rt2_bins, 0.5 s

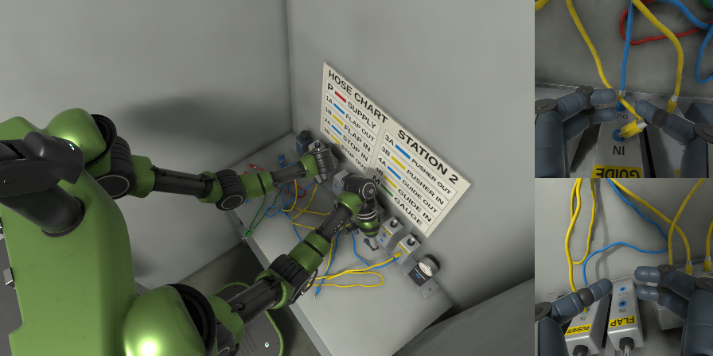R 631 -132 153, 0 0 -100, 17 99 0, 23, tips 0 -21 130, 12 19 130, -12 19 131. L 679 193 81, 14 1 -99, -2 100 1, 19, tips 0 20 131, 12 -16 131, -12 -15 131. Base. Camera 212 -380 1277, 22 48 -85, 83 -54 -10

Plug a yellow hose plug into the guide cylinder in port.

0 128 128 128 128 128 128 208 128 128 128 128 128 128 128 128 128 122 128 126 128 128 128 230 128 125 127 128 128 128 128 128 128 128 128 128
